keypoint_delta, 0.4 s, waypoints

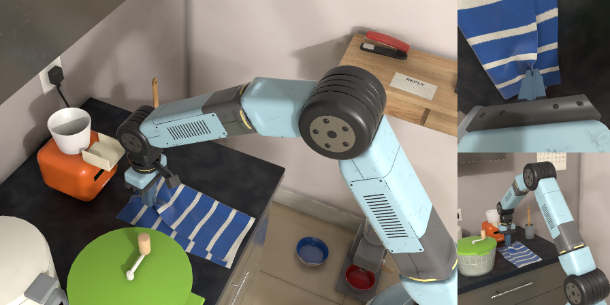R -136 983 785, 0 100 -1, -51 0 -86, 2. Camera 1024, 4 72 69, 100 -6 0

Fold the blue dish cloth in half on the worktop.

R483501471498500499505500505
